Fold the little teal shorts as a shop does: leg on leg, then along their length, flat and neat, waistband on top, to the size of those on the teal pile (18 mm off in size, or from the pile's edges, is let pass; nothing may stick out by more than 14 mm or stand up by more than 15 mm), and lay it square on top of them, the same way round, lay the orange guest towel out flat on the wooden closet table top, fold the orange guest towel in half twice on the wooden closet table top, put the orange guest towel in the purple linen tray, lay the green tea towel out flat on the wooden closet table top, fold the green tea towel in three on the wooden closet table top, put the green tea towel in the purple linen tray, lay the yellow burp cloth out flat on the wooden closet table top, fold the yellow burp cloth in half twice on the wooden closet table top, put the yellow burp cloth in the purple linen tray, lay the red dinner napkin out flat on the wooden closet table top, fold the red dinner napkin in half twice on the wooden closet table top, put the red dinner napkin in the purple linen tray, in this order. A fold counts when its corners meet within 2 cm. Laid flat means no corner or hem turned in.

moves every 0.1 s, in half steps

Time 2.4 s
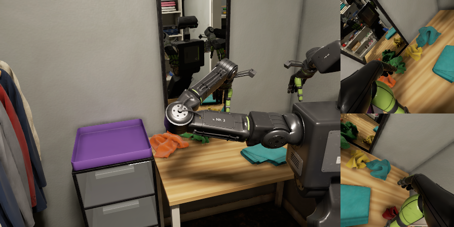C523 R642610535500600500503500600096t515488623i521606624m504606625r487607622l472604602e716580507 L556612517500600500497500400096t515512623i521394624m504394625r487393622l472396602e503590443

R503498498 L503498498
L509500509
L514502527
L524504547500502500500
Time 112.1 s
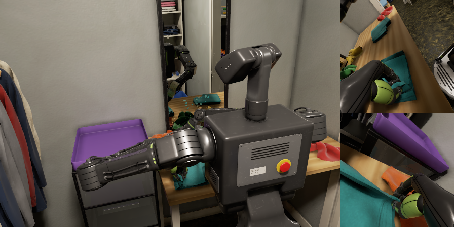C523 R504688559491600501401491509000t516543622i521558625m505556624r487551622l472554609e593627518 L501686487505600501408505461000t516455622i519441625m504441625r487446622l473445609e431627422

R499510498 L508518497513500471500
R499508498 L505516496514500468500
Rt503526487i499482493r500501500 L500510497513500471500t503476488i501518493m501509496
R502500499t501515494i499488496m500496498r500503500l500502500 L499504498509500481500t502487495i501512496m501506498r500498500l500498500
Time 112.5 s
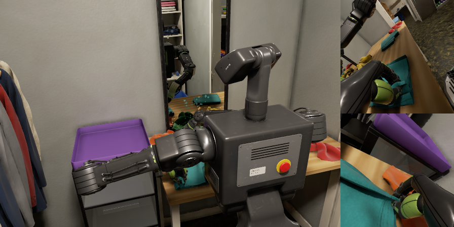C523 R503689559491600501401491509000t517543622i523557626m505556624r487552622l472554609e592629517 L502689487526596511412528463000t516455622i521441626m504441625r487446621l473445609e430626416

R499498498t499497500i499500499m499503500r500508500l500507500 L498500497506500491500t500507501i501501499m500499500r500492500l500493500
R496498498t498490502i498504500m499505501r500508500l499509500 L496500498t499514503i500497500m500497500r500491500l500491500
R495496496t498484502i499509500m499510501r500508499l500512500 L492498496t498520503i500491500m500492500r500491500l500490500
R492496496t499485502i500509500m500509501r500509500 L491496494500500500500t499519502i500490501m500492500r500492500l500491500
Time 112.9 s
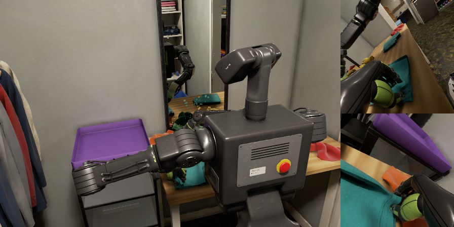C523 R502689559492600501401492509017t515531624i521563625m504564625r487561621l472565609e590629516 L500689487529595512412531463020t515471625i521435625m504435625r487436621l473434609e430625414

R489494495t500491500r500508500l501507500 L487496492t500511500i500493500m500493500r500493500l500492500
R486494495t500497500 L480496490t500503500m500497500
R484494495 L473496490t500499500
R480492493 L466496490
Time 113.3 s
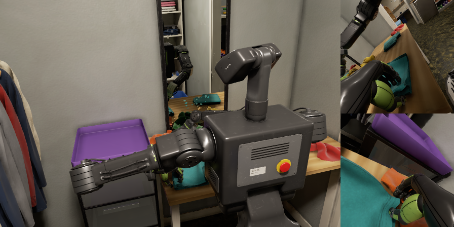C523 R497689558492600500401492509027t515526625i521567625m504568626r487568621l473570609e585628515 L494688485529595512413531463031t515476625i521431625m504431625r487430621l473428609e430620411

R484488492501502502500t500499500i500502500m500501500r500502500l500502500 L469494488498498501500t500500499i500499500m500499500r500498500l500499500
R494486492501506502500e506486505 L482488489498496504500t500501500
R503482490502510503500t500497500i500503501m500503500r500504500l500503500 L494482492498494507500t500503500i500497500m500497500r500497500l500497500
R509474489502512506500i500503500 L497474492496490508500t500502500
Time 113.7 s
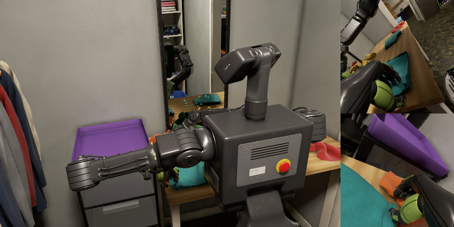C523 R496686556490599502401490514031t515524624i521570626m504570626r487571621l473573609e588626516 L491686483525596512413528459034t515478625i521429625m504429625r487428621l473426609e429616409

R514468485500512507500t500496500i500504500m500505500r500504500l500504500 L499468491496488508500t500503500i500496500m500496500r500497500l500496500
R520460483502512506500 L500460493496488508500i500498500
R525456479501514504500t500495500i500504500m500504500r500504500l500504500 L501454494496490508500t500504500i500497500m500497500r500497500l500497500
R529450476499514506500 L501448494496490508500m500498500
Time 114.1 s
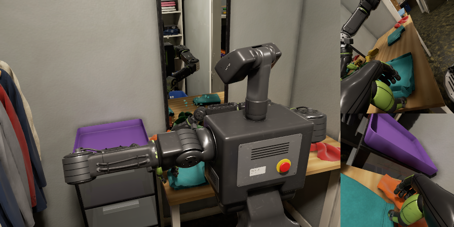C523 R500677553486599504404485523040t514520624i521574625m504574626r487575621l473577609e599619521 L490678482519598510415521451041t515481624i521425625m504425625r487425621l473422609e429608406

R531450478499512506500t501496500i500503500m500503500r500503500l500503500e549454513 L501450494498490507500i500497500m500498500r500497500l500498500
R530458483501508504500e541460509 L503458498496492505500
R523470488500506503500 L503472500498494504500r500499500
hold
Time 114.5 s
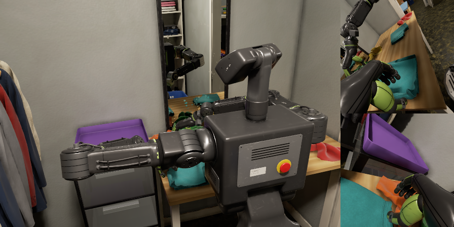C523 R506670550483598505406483529045t515517624i521576625m504577626r487577621l473579609e608612523 L490670482515598510418517446044t515483624i521423625m504424626r487423621l473421609e429603404

L502496499
hold
hold
R502506499499502498500t500504500i500499500m500498500r500497500l500497500 L512506503497500502500t501497500i500502500m500501500r500504500l500503500
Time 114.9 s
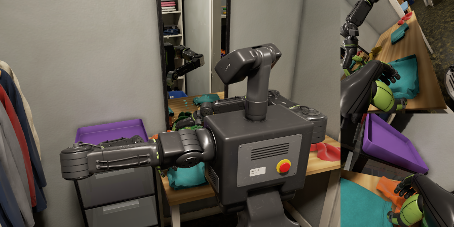C523 R505670550484599505406483529045t515517624i521576625m504577626r487577621l473579609e609611523 L490670482514599509418517446044t515483624i521423625m504424626r487423621l473421609e429602404

R503516500500504497500t500511498i500495499m500496499r500494500l500494500 L520516510495498506500t501489498i499506499m500503499r500507500l500506500
R502530503499506496500t500506500i500490500m500494500r500490500 L527526520493494510500t500495500i500511500m500505500r500510500
R502536506497508492500t500509500i500489500m500489500r500491500l500490500 L532532524492492513500t500491500i500510500m500511500r500509500l499510500
R500540507497508492500t500508501i500490501m500488500r500489500l500488500 L534536527492492513500t500492501i500511500m500511500r500511500l499512500e506578552
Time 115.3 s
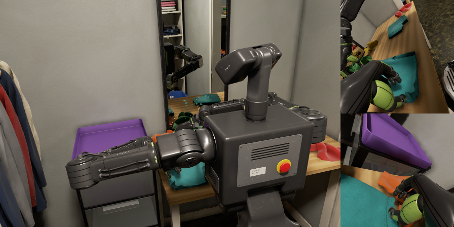C523 R506677551489599504407488534025t515526624i521566625m504568626r487567621l473569609e606614523 L495677486507600504419508442026t515474624i521434625m504432626r487434622l472431609e429615410

R499538506497508492500t500509500i500490500m500487499r500491500l500488500 L533538525492492513500t500491500i500510500m500512500r500506500l500512500
R500536503i500495500m500494500r500495500l500495500 L527536520495494511500i500505500m500505500r500505500l500505500
R501534502500504497500t500503500i500495500m500496500r500496500l500497500 L517534510498496507500t500497500i500504500m500505500r500504500l500503500
R502530499t499503500i500498500r500498500 L508532504t500497500m500503500
